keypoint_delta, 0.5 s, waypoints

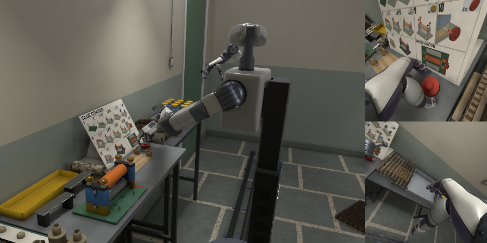R 209 306 1913, 0 100 0, -91 0 40, 96, tips 15 -12 123, 21 106 124, 4 106 125, -13 107 122, -28 104 102. L -198 662 1679, -17 96 21, 77 0 64, 70, tips 15 -5 124, 24 -89 126, 6 -89 125, -10 -41 66, -21 -39 60. Base. Camera 701, 1 30 95, 100 -4 0

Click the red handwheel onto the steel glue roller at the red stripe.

R500500500 L500523499497500498504500503t500500500i500499500m500500500r500500500l500500500 B500500500
